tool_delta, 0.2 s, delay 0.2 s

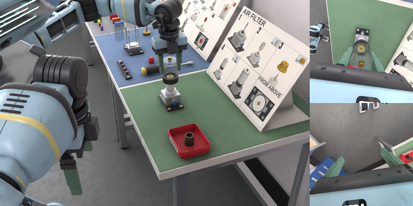R -170 511 520, 0 100 0, 2 0 100, 110. L 23 628 1105, 0 100 0, 96 0 26, 51. Base. Camera 774, -3 57 82, 100 5 0

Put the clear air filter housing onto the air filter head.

R500500500 L500501529500500480490 B500500500
